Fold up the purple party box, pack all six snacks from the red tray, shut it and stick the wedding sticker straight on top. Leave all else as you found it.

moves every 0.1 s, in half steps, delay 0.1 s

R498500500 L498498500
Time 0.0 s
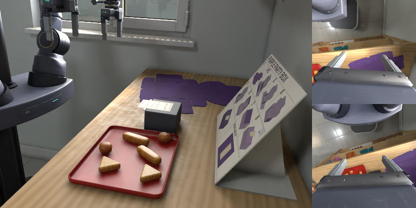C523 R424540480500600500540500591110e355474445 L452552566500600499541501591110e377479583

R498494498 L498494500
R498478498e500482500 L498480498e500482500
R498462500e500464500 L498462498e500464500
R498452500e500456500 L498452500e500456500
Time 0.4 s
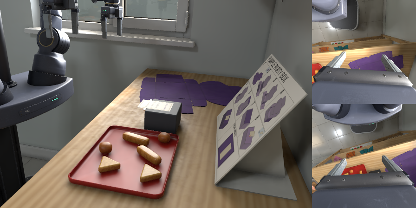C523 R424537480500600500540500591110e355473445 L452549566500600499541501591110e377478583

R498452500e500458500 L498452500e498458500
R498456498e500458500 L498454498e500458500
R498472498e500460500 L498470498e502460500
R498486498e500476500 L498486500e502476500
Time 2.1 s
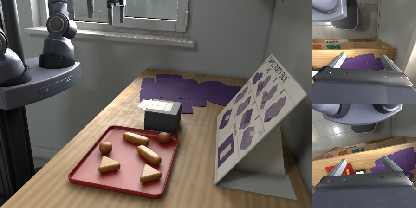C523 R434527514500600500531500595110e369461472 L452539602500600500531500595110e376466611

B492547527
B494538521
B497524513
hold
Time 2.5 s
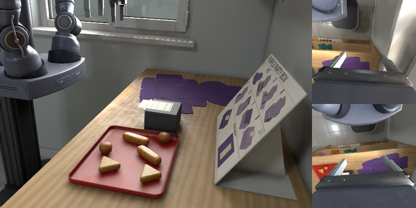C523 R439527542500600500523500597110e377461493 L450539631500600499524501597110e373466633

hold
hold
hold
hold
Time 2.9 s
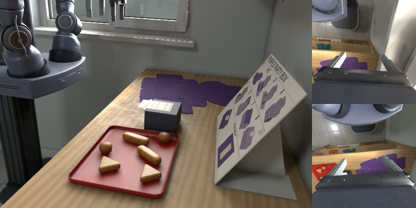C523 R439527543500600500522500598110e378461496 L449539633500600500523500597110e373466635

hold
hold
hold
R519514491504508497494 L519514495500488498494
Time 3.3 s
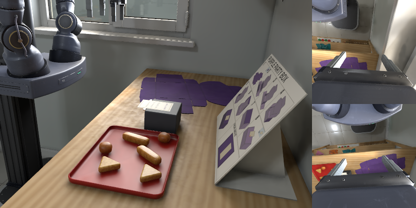C523 R439527544500600500522500598110e378461496 L449539634500600499523501597110e373466635

R546532482505516493483 L543530491499476496481
R576552471509526491500 L574548484499462494500
R598562466510532486472 L596560478499452492469
R605568463512534484500 L602564479499448492500
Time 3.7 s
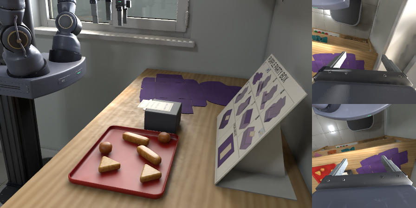C523 R449533541504600503533495594097e382461497 L458545632502600499506501600110e383464636

R607572462512536484488 L604566479500444490467
R603570463512536484500 L604562479500444490500
R601568461512534484489 L602562479498446490483
R601568459512536484500 L602564479498444488500
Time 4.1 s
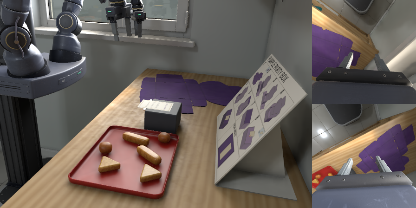C523 R471548533516598509554484582071e394464501 L481559627508600501467501594066e407466636

R601568459512536484488 L600564480500446488488
R601568459511536482500 L602566479500444490500
R601564463512536484489 L604566481498446490487
R606564465514536484500 L608566480500444488500
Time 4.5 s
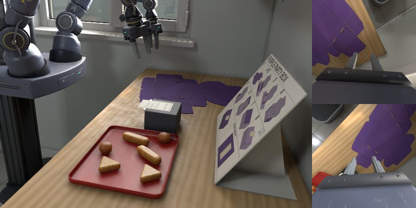C523 R493563525529595511571471564048e409470503 L503574623513599505432505573041e430473631

R608566464513536482489 L610564480500444488488
R603566463511536482500 L606560481500446490500
R603568463512536484489 L606560481498446490491
R601566463512536484500 L600558482498448490500
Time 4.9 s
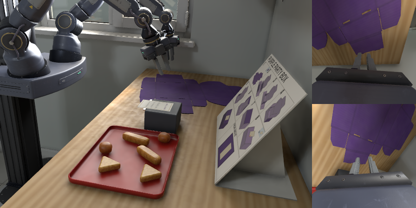C523 R517578517543590509581457540026e426483505 L527588619516598511409511539016e452488621

R603566463512536484492 L594556483500450490495
R600564466512534484500 L569540487501464492500
R592560467510532484495 L541522489499478494500
R569546473508526487500 L517508495499488496500
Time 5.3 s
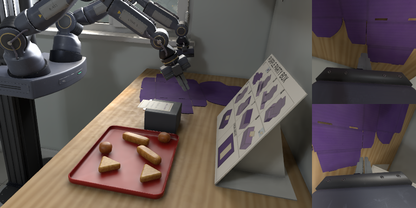C523 R539593510553585504583447514003e441501507 L546600616517597516401516507000e466507611

R544528485507516491500
R519510493 L498496498
R504502497
hold
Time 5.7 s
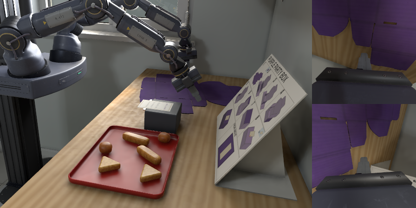C523 R550600506558581500581442501000e447514509 L549602615517597517402517501000e468510610

R498498500
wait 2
L496496501
R496496499500502500500
hold
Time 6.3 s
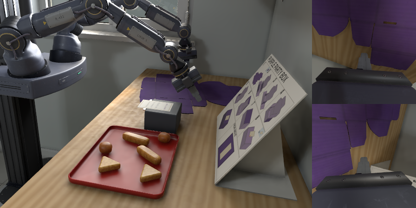C523 R550600506559581500581441501000e447514509 L549602615517597517402517501000e468510610

R498496500
hold
hold
R494526503 L496524501
R491550506 L495548505
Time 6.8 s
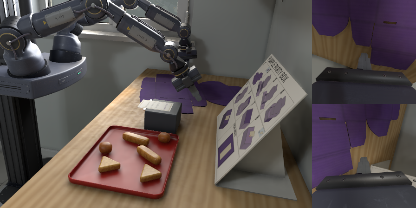C523 R550600506559581500581441501000e447514509 L549602615517597517402517501000e468510610

R490548504 L495544505
R490528502 L494524499
R486508500 L486508490
R475502498 L477502481500502500500
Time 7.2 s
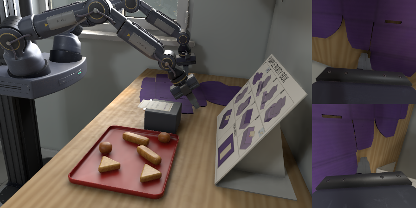C523 R549609507559581500581441501000e448518510 L548610616517597517402517501000e469514610

R466498493501502504500 L476498478500504500500
R455498485502506510500 L476496480500506500500
R444504481503508516500 L476498480500508500500
R438506480501510520500 L474498478500510500500
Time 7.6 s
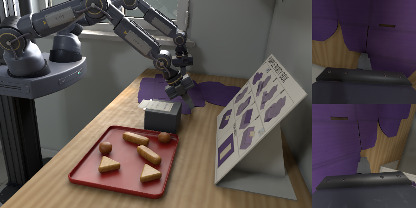C523 R542609505556583499583444499000e446513509 L544610612518597516402517504000e468510608

R430506479502512522500 L472498478500512500500
R424504482502512524500 L470498478500512500500
R425502486502512524500 L470498480500512500500e490482502
R425500490504512524500 L473498482500512500500e490484504
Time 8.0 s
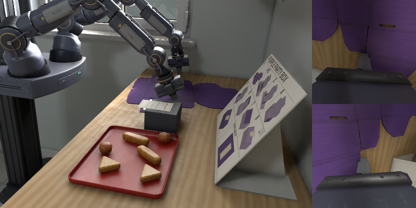C523 R528610501543590496590457491000e443506510 L538610608519597515402517512000e465505607

R430500493504512522500 L474498488500512500500e492486503
R437498496501510520500 L476498492500510500500e494488499
R445498499501508518500 L481498495500508500500e494490503
R456498501502508514500 L485498496500508500500
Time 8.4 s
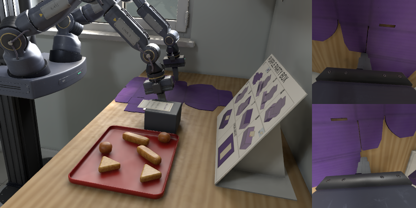C523 R513610500527596495594473482000e440500512 L533610605520597513404517521000e463501607

R474500502501504508500
hold
hold
hold
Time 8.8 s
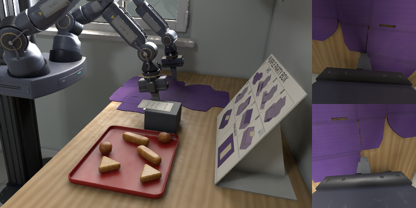C523 R507610500520598495595479479000e439499513 L532611605521597512404517524000e463500608

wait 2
R498478500 L497476496
R493460505500500500514 L496458487498500500519
R470452525499500496510 L485454456495500505500
R445460547499500494521 L472468426489500510538
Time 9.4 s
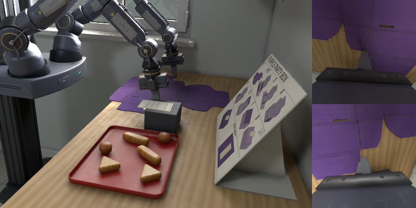C523 R507606500521598495595479479000e437496513 L532606603521597512404517524000e461497608

R429472564499500492500 L465482406485500510500
R424484567499500492533 L460496401486502512539
R420490568497500492500 L461500397486502512500
R417490562497500492522 L463498399484500513529
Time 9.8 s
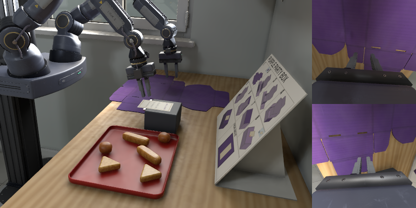C523 R493600513526596495594474479022e427485522 L525602585513599503403512523047e459495604

R419490560499500492500 L461496399484500513500
R419492562499500492511 L457496396484502513524e505512479
R421492561499502492500 L459496397486502512500e507514479
R421494565496500488505 L464502403485500510510
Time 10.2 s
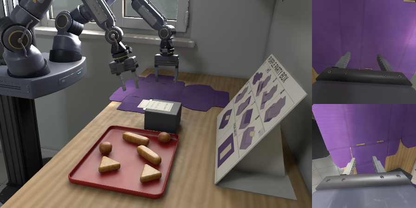C523 R476598526532595493592467480055e414478534 L517602563503600491403505523090e460496599

R432514566495500481500 L474522427489500508500
R447540561493500471500 L485542460493500505500
R475558547493500469500 L493540483
R499562529494500475500 L497528494
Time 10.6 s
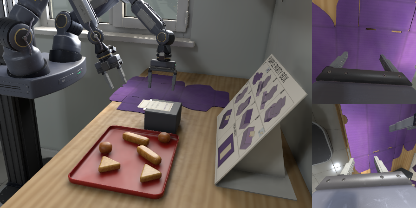C523 R462602540546588489586453481060e400480555 L511606547497599484403500523100e462501594

R516542510498500486500 L498520498
R522514498499500494503 L498516500
R517482493
R507460495500500500494 L498514500
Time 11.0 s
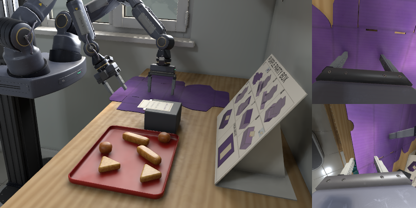C523 R464610544556582487580442482060e402492567 L511610546497598483403501523100e463504593

R510450496
R519448493500500500490
R531448491
R543448493502500498494
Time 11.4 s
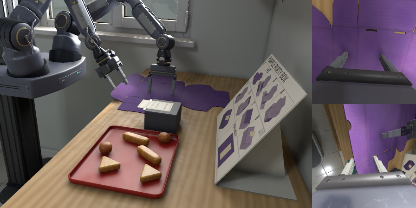C523 R466602543555582487580443482051e398485563 L511610546497598483402501522099e463504593

R547462492
R549472492
R553484489
R555496489
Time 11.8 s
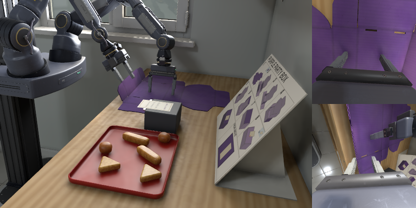C523 R475594541555582487580443482046e399482558 L512610546497598483402501522099e463504593

R553508487
R549518488
R541526489
R533530491
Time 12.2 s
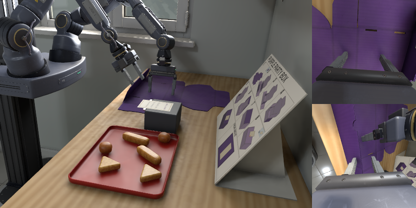C523 R486595539556582487580443482045e407484555 L512610546497598483402501522099e463504593

R525530492
R517530493
R515530493
R513534494
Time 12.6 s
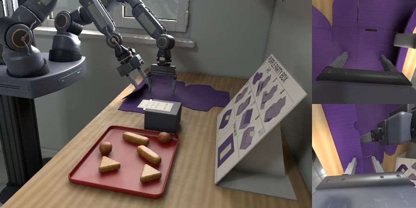C523 R490599538556582488580443482045e413488554 L511610546497598483402501522099e464504593

R511532494
hold
hold
hold
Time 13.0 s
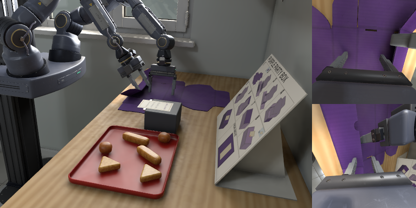C523 R491600538555582488580443482044e414489554 L511610546497598483403501522099e464505593

hold
hold
R499506496501500506500
R492490499503500516500
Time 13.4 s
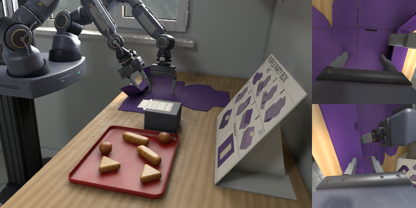C523 R492601537555582488580443482044e415489554 L511610546497598483403501522099e464504593

R478478502504500524500e494470464
R464470506506500527500
R457474507506500527500
R451482510506500527500 L494510501500500500481
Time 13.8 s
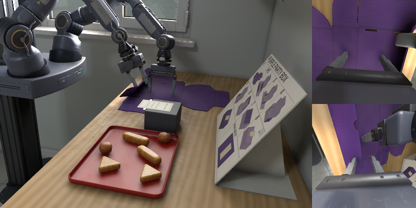C523 R488597538541590490588457480045e414484547 L511610546497598483403501522099e463504593

R453492510506500525500 L494490501
R459500509506500523500 L493464507502500500460
R467508499503500518500 L491436534504498497460
R471514486502502512503 L484426565506496499471
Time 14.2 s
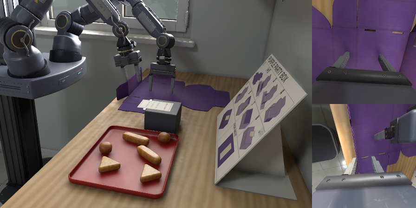C523 R479595540524597495595476479045e412480541 L511607547496599483403500522083e462502593

R463522472504510512503 L481436592508492499500
R455526461508522511503 L479454607512492498495
R454520455509538509503 L478462613512490498500e464454554
R461508458509550507496 L476464613512490498496e462460553
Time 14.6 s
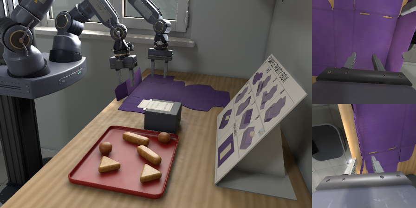C523 R471600535515599496594485470048e415479537 L507594565499599489402501518049e454488603

R463502461507552505500 L474464614512490498500e459462547
R466502465505548505500 L469468610512488498500e458464543
R476500476505534503506 L451480597508476497500
R485500484502522502500 L429494585503462495500
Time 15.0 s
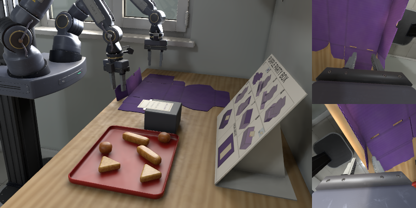C523 R464601527509600498578491438044e414478535 L502587589501600497400501510045e444479614

R491500493502510500500 L410504567499452492500
L404514556498450490503
L431544538499464494500
L465572520497480496500
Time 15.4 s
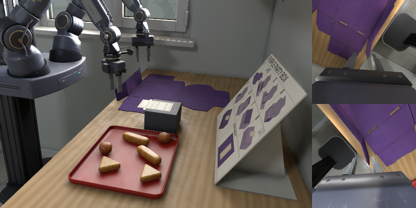C523 R462601525509600498571493430044e414477534 L485587605507600498403507477045e430470621

L489570510500490500496
L498546502
L498520498
L498504498500500498506
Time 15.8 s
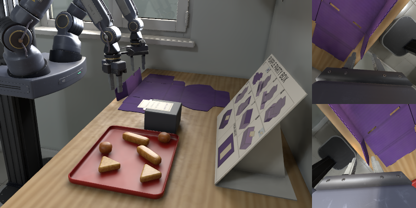C523 R462601525508600498571493430044e414477534 L481600608508600499406508467048e437474619

L498498498
hold
hold
hold
hold
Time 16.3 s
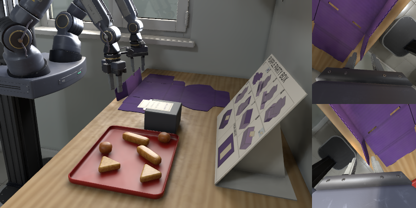C523 R462601525509600498571493430044e414477534 L481601608509600498406508467044e438474619

hold
R498500498
hold
R498500498
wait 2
R506502489494480491471 L504500499500518490471
R513502482491464483460 L510502498501534484460
R512498486495474497460 L508498499501524496460
R509494492502488514460 L508494499504510512460
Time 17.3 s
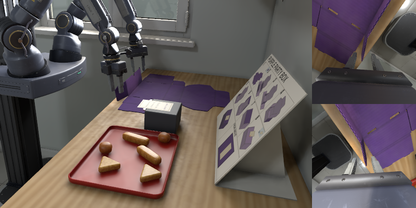C523 R463602523515599497579486441044e414477532 L482602608515599497403514479044e437474620

R513494494504488522468 L512492498505512521463
R515494492504480522500 L516492497505520521500
R518496489502466514500 L520494499504534513500
R522498488501450506500 L524498498503550506500e519520517
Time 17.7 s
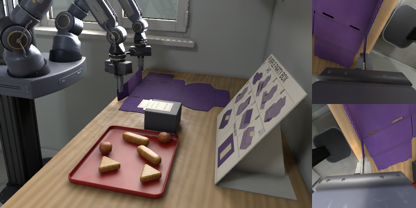C523 R466600521502600499587497450002e419479529 L485600608503600499400503491003e440477620

R529500489502438500500 L528498496500562502500
R535500492502430498500 L533498491500570500500
R540500498502422498500 L536498482500580500500
R543500505502412500500 L538498474500588500500
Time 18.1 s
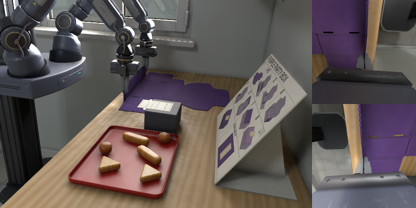C523 R473600519500600499600500492002e423481522 L491600607500600500406500534002e444481624

R543502515502408500500 L537498466500592498500
R542502524502402500500 L534498458498598498500
R540502532500400500500 L525500451498600498500
R535502539500396502500 L516500447497604496500e521524507
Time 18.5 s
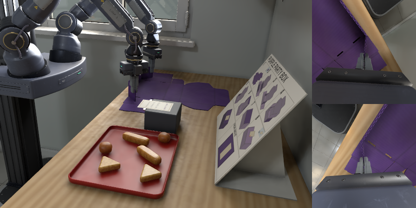C523 R483600522501600500582499557002e428485515 L499600601499600501449499586002e450486625

R525502544500398500500 L505500446497602494500e515518508
R514504550498398498500 L497498446496602490500e509512507
R502506552497400494500 L485498448494602489500
R492508550498400490500 L476496451490600487500
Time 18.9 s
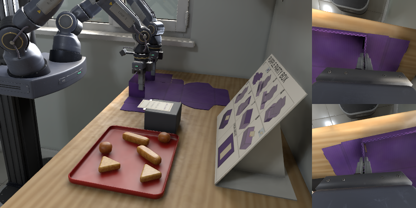C523 R489600531503600500518499598002e432489512 L500601590500600501524499597002e454491626

R483508545502404489500 L467496459488596486500
R478510538504412489500 L464494467486590490500
R473512533508416489500 L464494477485584494500
R470510527511422490500 L463496486483578497500
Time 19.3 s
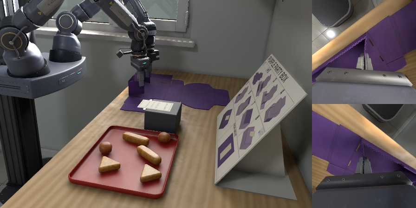C523 R487599542509600504450501586002e432489510 L494601580506600494581499558003e453491629

R469510521511432494500 L465496494488570500500
R472510513510446496500 L470498501490556502500
R478510504508466499500 L480498503492534503500
R489510496506488499500
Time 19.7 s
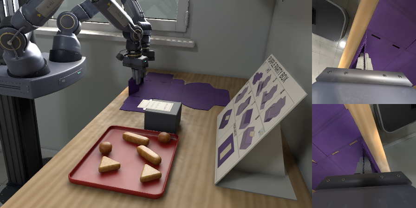C523 R482599548509599513414501551002e432489503 L488601577503599484599498511002e451492636

hold
R494510491504502501500 L499498506498500502500
R506510485502526502500 L511498508501476504500e502504502
R518510475499556504500 L524498512503446504500e504498487
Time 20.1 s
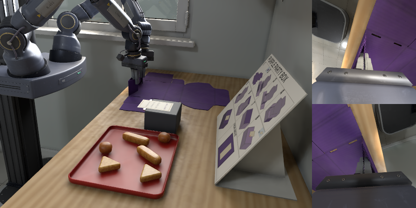C523 R482599548509599514413501549002e432489502 L487601577503599484600499509003e451493636

R524510462495582507500 L536500523509420507500e505490469
R525508451491598509500 L541498530513402508500e507488456
R521506444490604514500 L539496538514394512500
R513502443488600516500 L531494544514398512500
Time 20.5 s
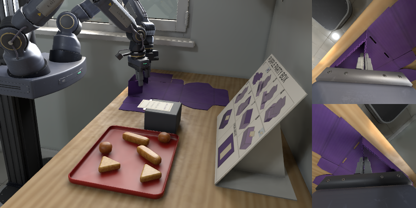C523 R488600542509599508451497587002e432489507 L495601580506599489581501558002e452491631

R504502447492592513500 L521496543512410514500
R497504454494578511500 L514498536506426513528
R494504473495546507500 L505498521504458510500
L499498506503486506500
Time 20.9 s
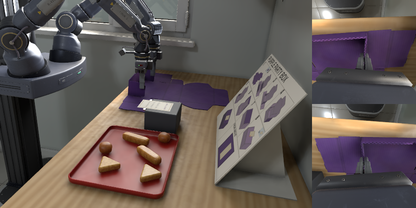C523 R489599532501600501512498599002e432490512 L501601589502600499528501596002e453490626

hold
hold
R495502497 L498498498
L498496500500500500503
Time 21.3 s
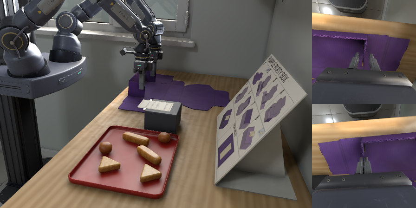C523 R489600531501600500519500598002e432489513 L501601589500600500521500598030e453490625

L500480500
L504458499498500500508
L515434504496500501500
L530424511492500501507
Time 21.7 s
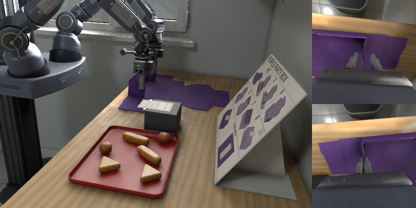C523 R489600531501600500519500598002e432489513 L501596590500600499521501598041e452489626

R495508497504504501500 L556446521483500505500
R495514497506504501500 L580478532473500508507
R495512495509502503500 L591502536469500509500
R495510493511502502500 L593512534467500507503e552596534
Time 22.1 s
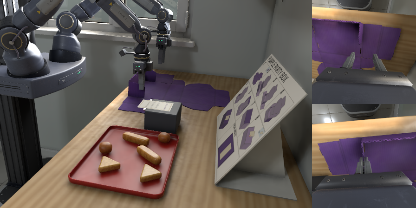C523 R489600531503600502520498598002e432489512 L513585594496599487521514597055e452492632

R497510492512502502500 L587530522467500507500
R497510492512502502500 L576550508469500507500
R497512492512502502500 L555562487474500504500
R495512495510502500500 L532564473480500503500
